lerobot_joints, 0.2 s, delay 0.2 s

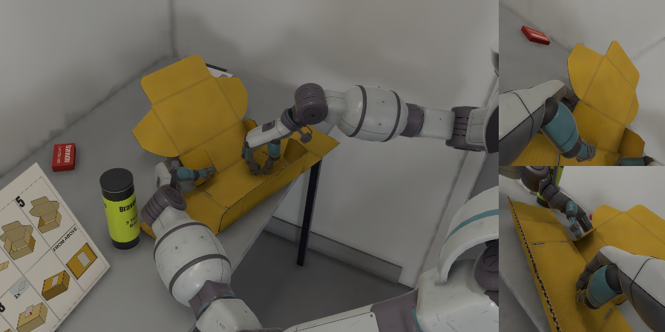R joints 42 49 -25 110 45 -65 13, 679 -298 823, 0 0 -100, 94 34 0, 3, tips 21 46 153, 30 70 155, 6 69 154. L joints 64 12 -44 69 83 -39 36, 824 -183 853, -23 -93 -28, -96 17 23, 78, tips 21 -7 153, 30 -105 154, 6 -106 154. Torso joints 472. Base. Camera 204 752 1810, 33 -69 -65, -88 -47 4
{"right_j1.pos": 41.7, "right_j2.pos": 49.5, "right_j3.pos": -24.7, "right_j4.pos": 110.5, "right_j5.pos": 45.1, "right_j6.pos": -65.1, "right_j7.pos": 13.4, "right_grip.pos": 3, "right_thumb_x.pos": 21.4, "right_thumb_y.pos": 46.1, "right_thumb_z.pos": 153.2, "right_index_x.pos": 29.9, "right_index_y.pos": 69.5, "right_index_z.pos": 154.6, "right_middle_x.pos": 5.8, "right_middle_y.pos": 69.4, "right_middle_z.pos": 154.0, "left_j1.pos": 63.6, "left_j2.pos": 11.6, "left_j3.pos": -44.4, "left_j4.pos": 68.7, "left_j5.pos": 83.5, "left_j6.pos": -38.7, "left_j7.pos": 36.2, "left_grip.pos": 66, "left_thumb_x.pos": 21.5, "left_thumb_y.pos": -7.3, "left_thumb_z.pos": 153.2, "left_index_x.pos": 29.6, "left_index_y.pos": -105.4, "left_index_z.pos": 154.4, "left_middle_x.pos": 5.5, "left_middle_y.pos": -106.2, "left_middle_z.pos": 154.3, "t1.pos": 472.4, "forward.pos": 0.0, "left.pos": 0.0, "turn_left.pos": 0.0}

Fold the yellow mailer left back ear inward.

{"right_j1.pos": 41.1, "right_j2.pos": 49.4, "right_j3.pos": -24.9, "right_j4.pos": 110.1, "right_j5.pos": 44.8, "right_j6.pos": -64.3, "right_j7.pos": 13.2, "right_grip.pos": 9, "right_thumb_x.pos": 21.4, "right_thumb_y.pos": 39.1, "right_thumb_z.pos": 155.2, "right_index_x.pos": 29.9, "right_index_y.pos": 69.4, "right_index_z.pos": 154.4, "right_middle_x.pos": 5.8, "right_middle_y.pos": 69.7, "right_middle_z.pos": 154.1, "left_j1.pos": 64.1, "left_j2.pos": 11.2, "left_j3.pos": -44.6, "left_j4.pos": 68.1, "left_j5.pos": 83.3, "left_j6.pos": -39.3, "left_j7.pos": 37.1, "left_grip.pos": 54, "left_thumb_x.pos": 21.4, "left_thumb_y.pos": -14.3, "left_thumb_z.pos": 153.1, "left_index_x.pos": 29.5, "left_index_y.pos": -97.2, "left_index_z.pos": 154.4, "left_middle_x.pos": 5.6, "left_middle_y.pos": -98.0, "left_middle_z.pos": 154.4, "t1.pos": 471.9, "forward.pos": 0.1, "left.pos": -0.1, "turn_left.pos": 0.0}
